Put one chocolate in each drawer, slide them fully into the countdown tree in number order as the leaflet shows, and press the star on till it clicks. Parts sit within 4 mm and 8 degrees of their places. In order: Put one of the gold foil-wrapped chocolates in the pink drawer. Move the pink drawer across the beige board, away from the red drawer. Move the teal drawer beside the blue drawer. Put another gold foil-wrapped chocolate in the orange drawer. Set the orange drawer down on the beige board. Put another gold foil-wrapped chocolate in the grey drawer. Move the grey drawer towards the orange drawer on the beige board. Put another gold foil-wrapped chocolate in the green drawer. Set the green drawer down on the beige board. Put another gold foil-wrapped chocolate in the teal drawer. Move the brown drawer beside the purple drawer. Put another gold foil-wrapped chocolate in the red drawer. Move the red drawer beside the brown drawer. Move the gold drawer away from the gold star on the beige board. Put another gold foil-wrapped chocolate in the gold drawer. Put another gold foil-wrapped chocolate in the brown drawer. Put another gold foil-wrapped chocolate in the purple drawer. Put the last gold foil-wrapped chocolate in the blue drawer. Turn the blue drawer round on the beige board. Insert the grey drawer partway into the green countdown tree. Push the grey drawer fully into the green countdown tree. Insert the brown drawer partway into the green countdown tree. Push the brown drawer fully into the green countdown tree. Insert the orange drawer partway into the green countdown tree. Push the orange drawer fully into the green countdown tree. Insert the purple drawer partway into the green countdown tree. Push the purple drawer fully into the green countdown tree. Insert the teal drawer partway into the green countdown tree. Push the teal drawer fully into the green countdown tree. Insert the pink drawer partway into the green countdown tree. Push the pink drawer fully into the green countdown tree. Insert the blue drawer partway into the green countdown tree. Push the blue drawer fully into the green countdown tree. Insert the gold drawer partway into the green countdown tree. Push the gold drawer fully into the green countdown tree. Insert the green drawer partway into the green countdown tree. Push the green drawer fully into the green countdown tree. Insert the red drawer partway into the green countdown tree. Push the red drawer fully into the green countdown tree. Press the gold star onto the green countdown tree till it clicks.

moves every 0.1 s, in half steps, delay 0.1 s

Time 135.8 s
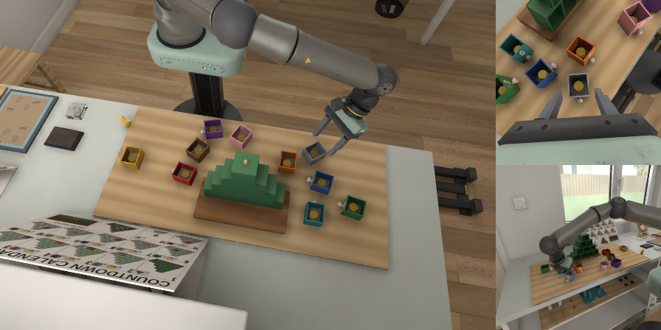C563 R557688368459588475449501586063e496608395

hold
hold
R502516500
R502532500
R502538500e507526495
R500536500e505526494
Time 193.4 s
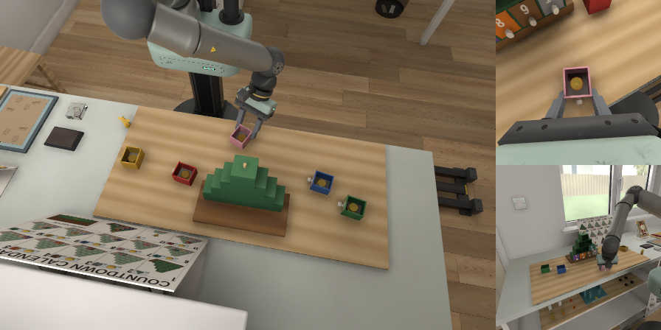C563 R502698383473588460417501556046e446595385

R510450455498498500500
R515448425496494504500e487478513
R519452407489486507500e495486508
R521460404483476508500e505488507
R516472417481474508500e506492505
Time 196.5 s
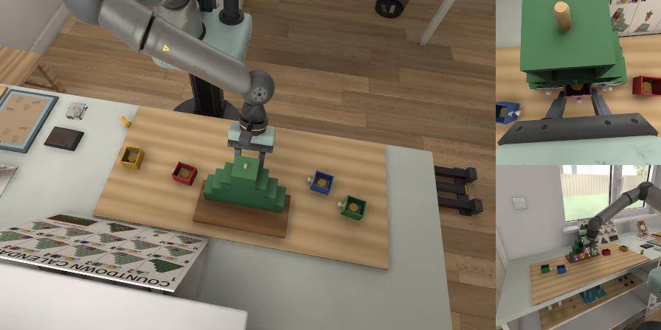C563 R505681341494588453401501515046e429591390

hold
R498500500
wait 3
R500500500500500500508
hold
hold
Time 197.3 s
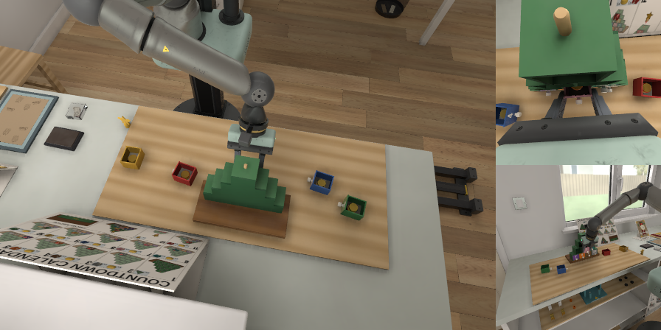C563 R504681340494588453401501515055e429591390

hold
R501502506500502500500
R504508517498504500500
R506512525
R506512525
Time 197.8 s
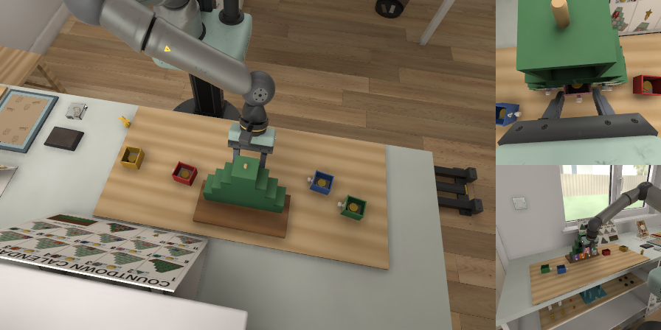C563 R505682342493588453401501517054e429591390

R504508517
R503504508
hold
hold
R500500500500500500460
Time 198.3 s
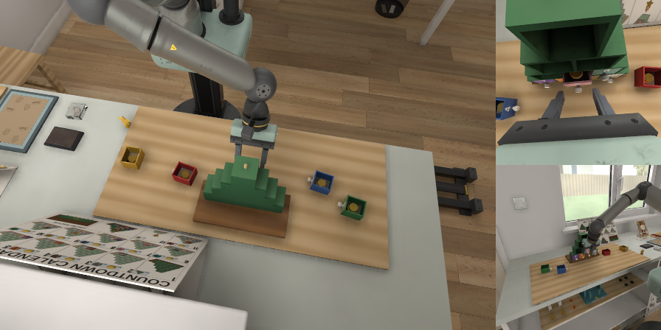C563 R506684346493588452401501517054e431590389

R500500500500500500460
R500500500500500500473
hold
R500500498
R499500494
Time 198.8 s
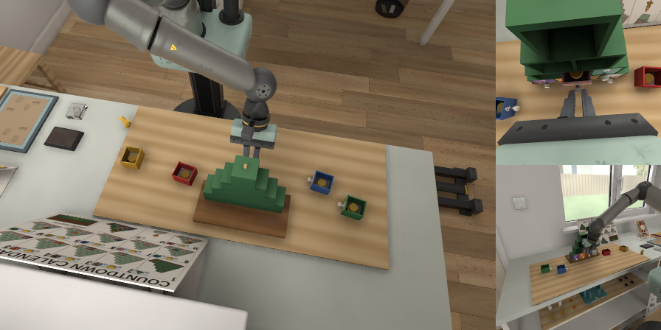C563 R506684346493588452401501517012e431590389

R497500488
R497500486
R497500486
R497500486
R497500488e496510496
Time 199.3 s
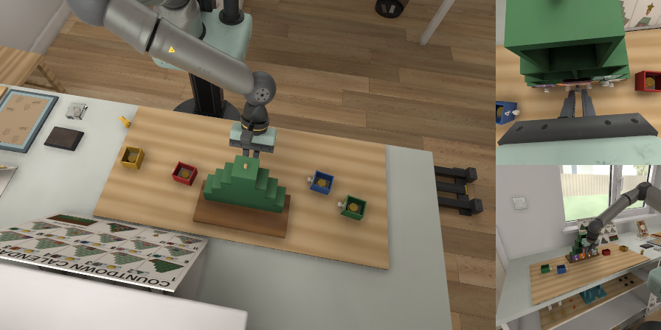C563 R505684342493588453401501517012e430591389

R499500492
R499500494
hold
hold
hold
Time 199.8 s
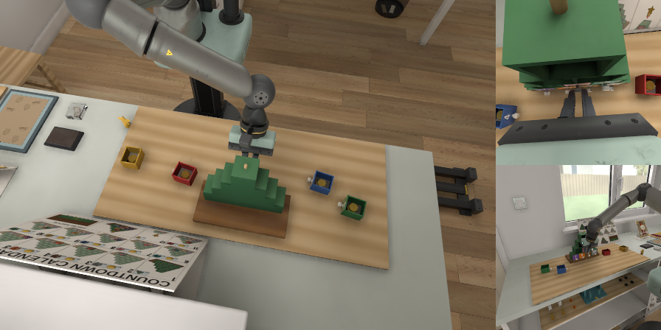C563 R505684341493588453401501517012e430592389

R500500500500500500500
hold
hold
hold
R500500500500500500510
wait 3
R502498502
R503494506
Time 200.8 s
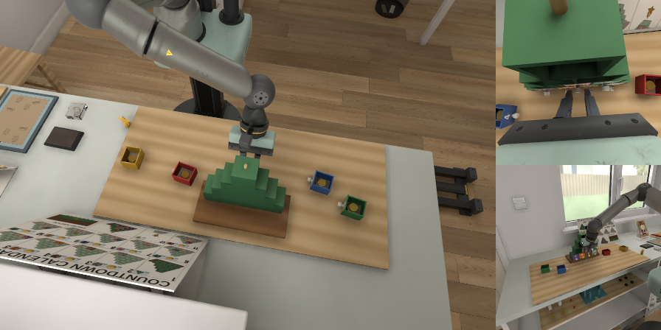C563 R505684341493588453401501517022e430592389

R505488513
R504480520
R502480520
R501488510
hold
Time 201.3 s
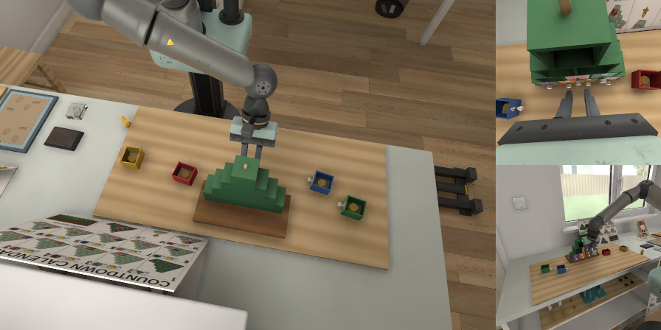C563 R506680345493588453401501517022e430588391

hold
R519496516498486500540
R539492530498470500540
R560494524500454500521e505508494
R574500507502442500500e506524484
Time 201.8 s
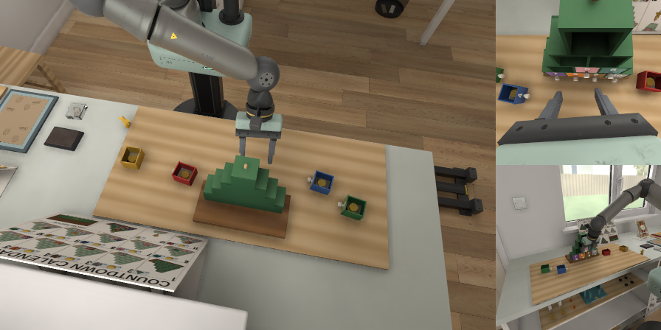C563 R512679349500587452400501501063e431587391

R577506495500438500500e506530482
R573508491500436500500e506536480
R568508486500436500500e502538480
R566508486500436498500e504540480
R567510488500436498500e510548477
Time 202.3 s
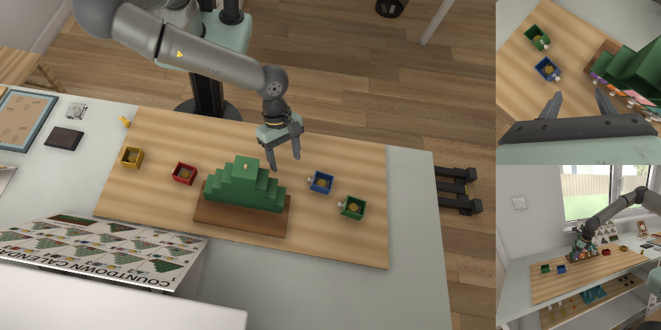C563 R532680348527588461417501444063e432596386

R568512486500438500500e516556475
R568516486498442500500e525564474
R563522488498448498500
R547526491500460498500
R531526495500474500500
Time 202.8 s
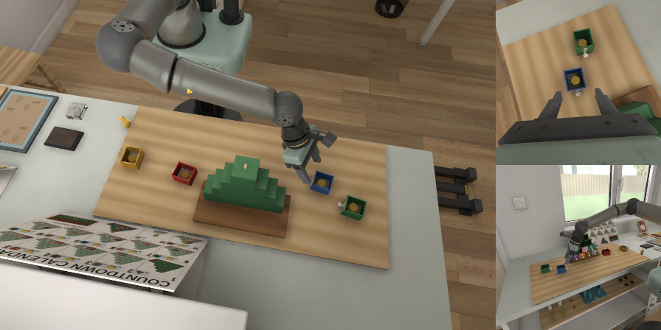C563 R551685345544588481458501409063e438612380

R514516497500486500500
hold
hold
hold
hold
hold
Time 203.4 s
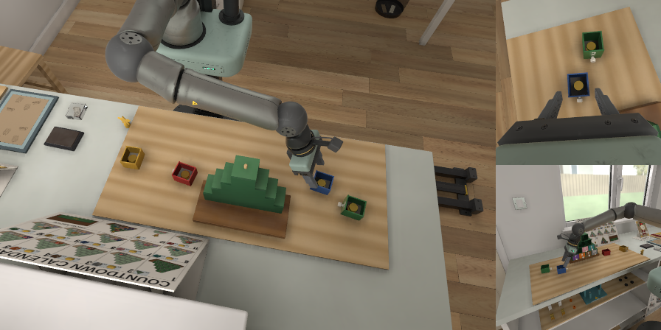C563 R553688345546588485467501406063e441617378

hold
R498500500
hold
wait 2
R500516500
R500532500
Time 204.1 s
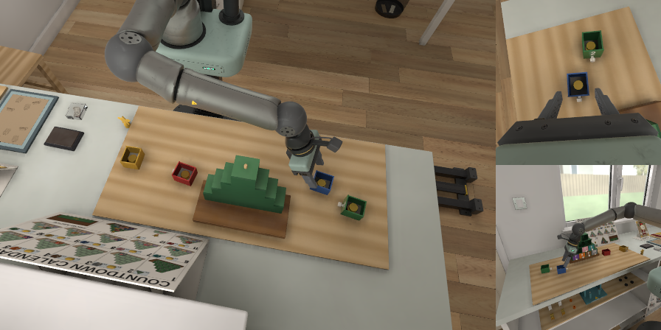C563 R553688345546588485467501406063e441617378

R500538500
R500536502
R502530502e504518496
R502520500e500514498
R500510500e498506500
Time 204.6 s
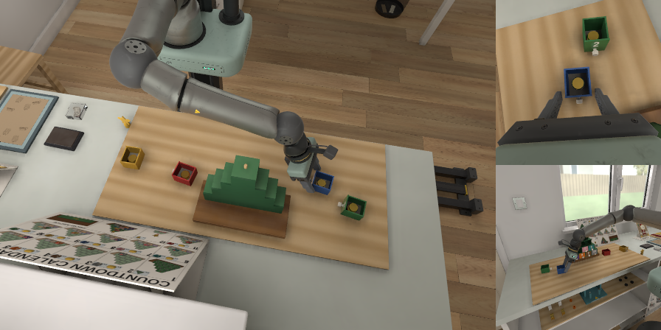C563 R553698345546588485467501406063e442621377

Re500502500
hold
hold
R500500500500500500481
hold
hold
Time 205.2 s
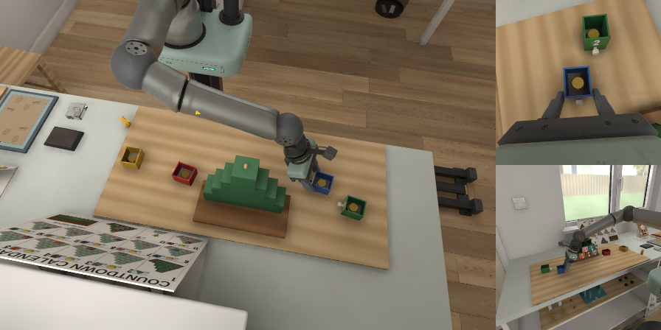C563 R553698345546588485467501406046e442622377

hold
R498486500498506500500
R498464498498516498500
R488442501498530496500e489448511
R472430503496544496500e480430518
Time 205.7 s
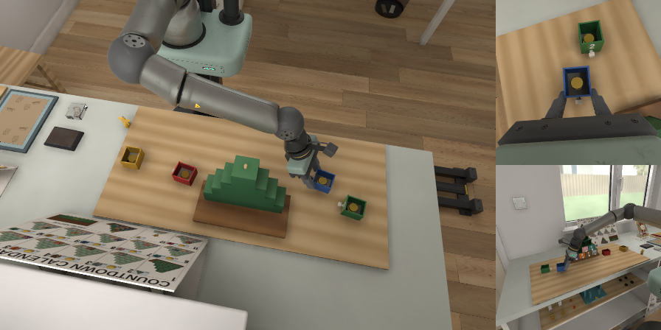C563 R553693345545587480458501409046e442618378

R455436510497554494500e475420526
R444454517495558493500e475426528
R436472520494560495500e479440526
R435484526494560495500e486452523
R435494532494558495500e494464518
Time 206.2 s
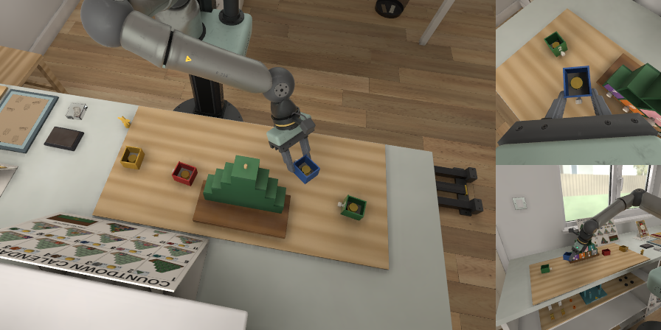C563 R536679349530583452415500448046e435597386

R434502540494556497500e503472512
R436508534494552497500e505482509
R442512516494542499500e502492504
R454512496496530500500
R470508477498520500500
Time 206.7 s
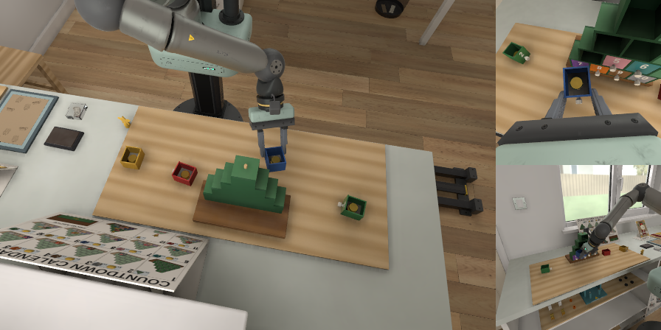C563 R520681354508579439401501488046e434592388

R484504476500512500500
R495502487
R500502498500500502500
hold
R500500500
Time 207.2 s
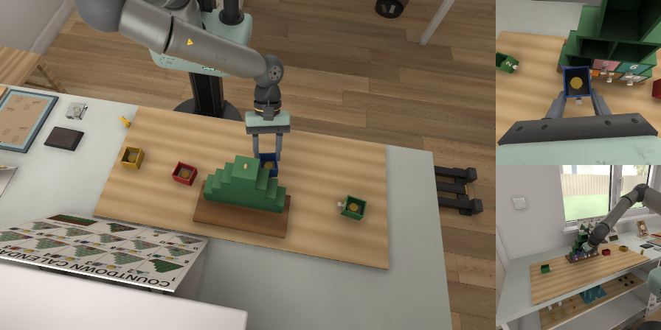C563 R518682351505579439400500493046e434593388

R498500496
R499502490502500500500
R499502488
R499502488
R497504490
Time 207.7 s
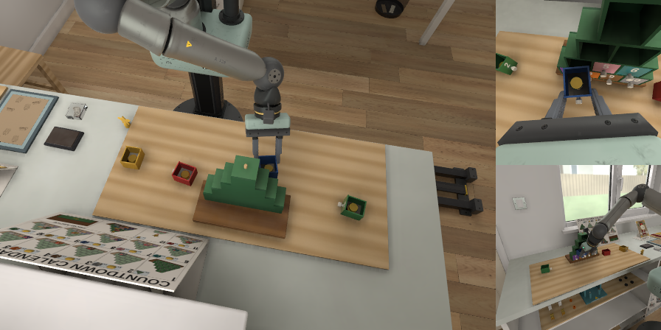C563 R518682349505579439400500493046e434593387

R495506493
R492504495500502500500
R494502495500504500500
R499500494502508500500
R501498490504514500500
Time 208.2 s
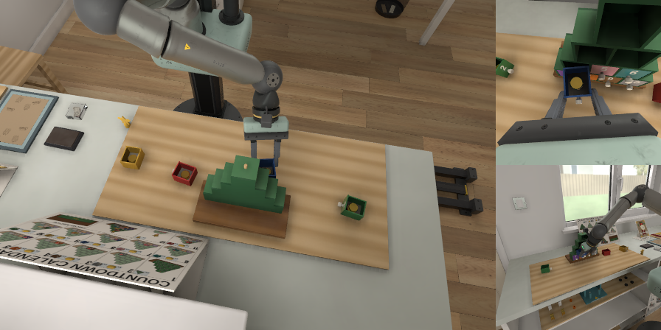C563 R517683347503580440400500496047e434594387

R502496484506518499500
R504496482510522499500
R502496480514520499500
R502494480514516499500e509516491
R500494480512512499500
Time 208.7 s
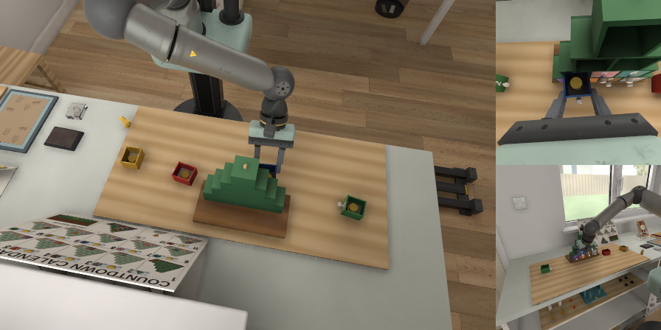C563 R518682343494586449401501513047e438597385

R498496480508508499500
R498498482504506498500
R498500484
R497502488
hold
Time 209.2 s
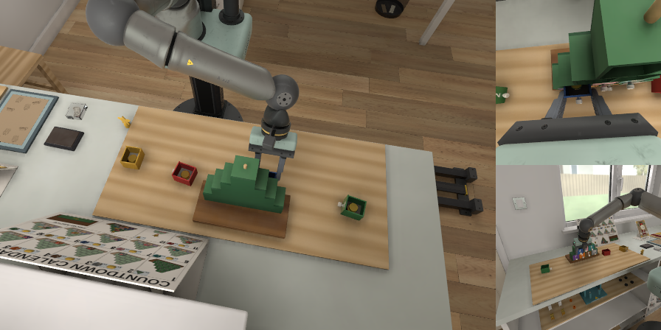C563 R517681338493588453402501517046e438598384

hold
hold
R500500500500500500508
hold
hold
hold
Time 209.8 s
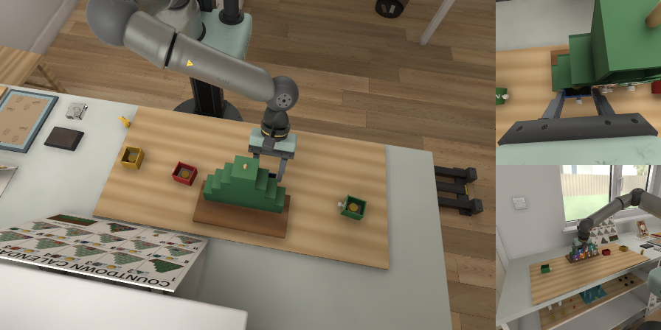C563 R517682338493588453402501517054e438598384

R501502506
R504506518
R506510525
R504512524
R502508518
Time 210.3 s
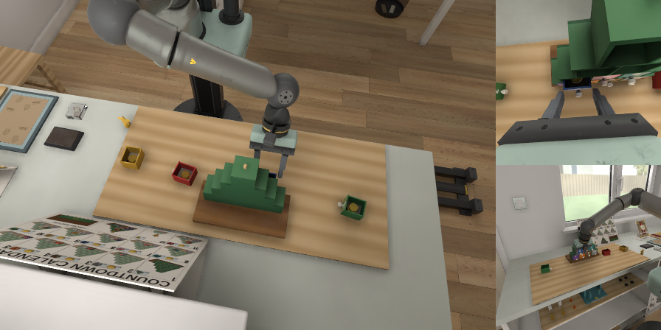C563 R518683342493588453402501517054e439598385

hold
hold
hold
R500500500500500500460
R500500500500500500460
R500500500500500500460
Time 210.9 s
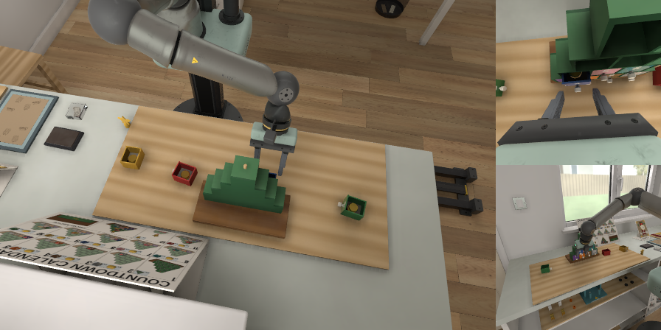C563 R518684343493588453402501517053e439598385

R500500500500500500488
hold
hold
R500500496
R499502492e498508498
R499502488e498510496
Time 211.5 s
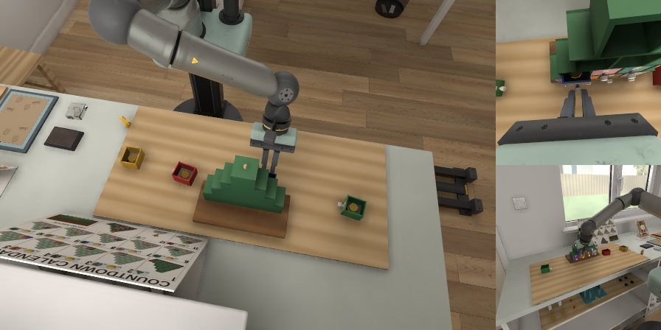C563 R518684343493588453402501517012e439598385

R497500486e498506498
R497500486e498502500
R497500488e498506498
R497500490e500502498
R499500492
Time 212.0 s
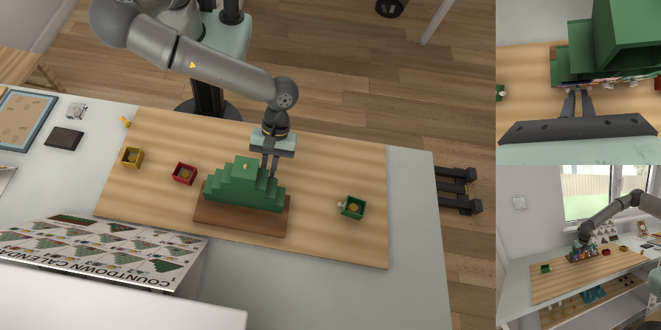C563 R517684339493588453402501517012e439600384

hold
hold
R498500496
hold
hold
R500500500500500500500
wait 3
R500500500500500500510
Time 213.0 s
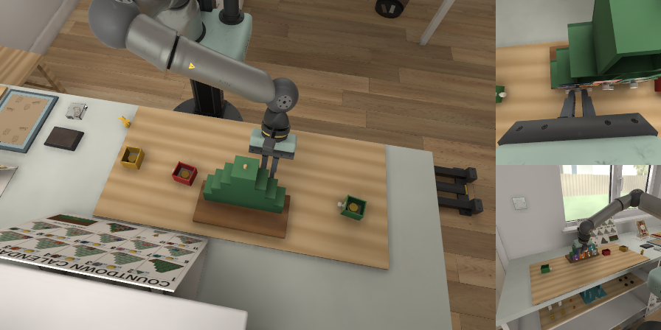C563 R517684339493588453401501517012e439599384

hold
hold
R500496504
R501490510498500502500
R502482516
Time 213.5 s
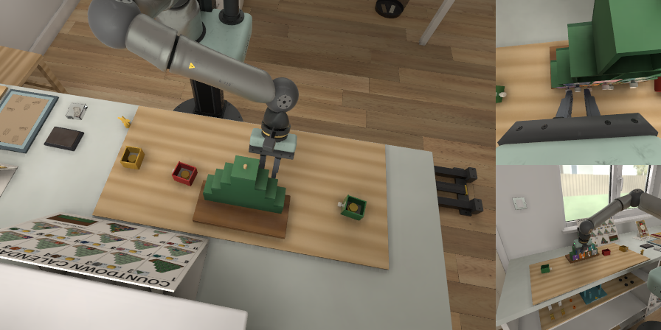C563 R517683339493588453402501517022e439598384

R504478520
R503484514
hold
hold
hold
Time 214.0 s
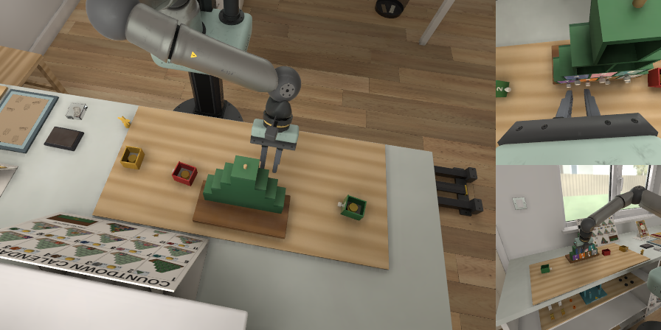C563 R518680343492588452401501517022e439596385

R477500514500500500540
R449500527500500500540e450486513
R419502528500500500530e426484521
R399510524e411480529
R391510524e406478539
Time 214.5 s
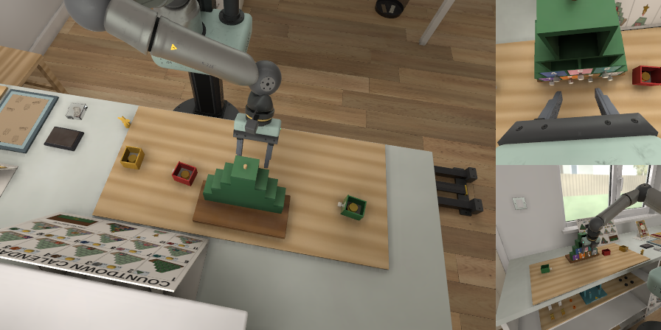C563 R501681349492587452401500517063e424592390

R389510523e407480545
R387510521500498500500e406482553
R387510521e408484559
R387508523e411486568
R387506523e414486574
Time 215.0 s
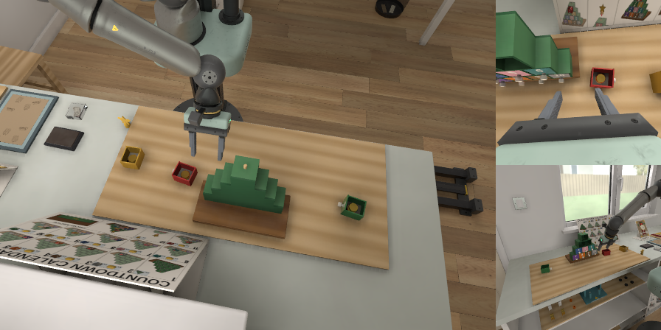C563 R470683355493587452401501516063e398587406

R387504523502500500500e420486583
R387502523e425486591
R387502523e432488596
R387504521e440492597
R394508520
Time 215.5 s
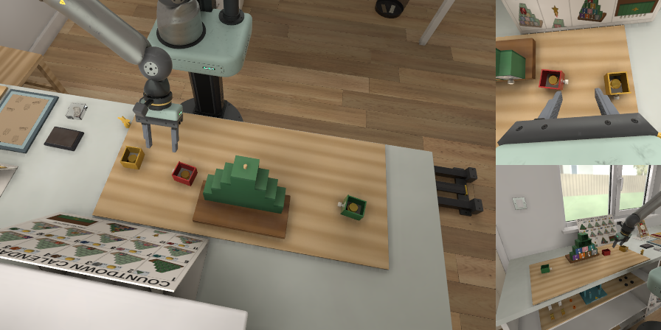C563 R442684361493588452401501516063e381584426

R404512521
R428514517
R453516509
R478512504
hold
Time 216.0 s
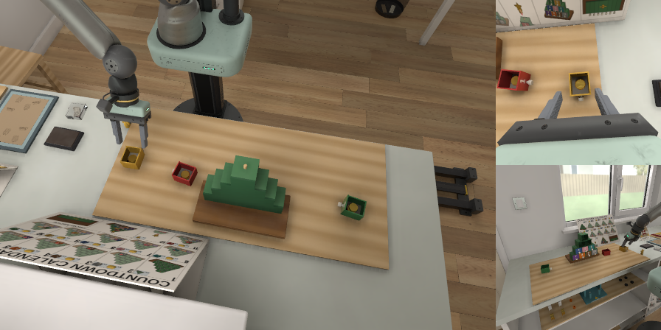C563 R421688365493588452401501516063e371584445

R500500500
hold
R500502500
R500514498
R500530498
R500538498
R500538500
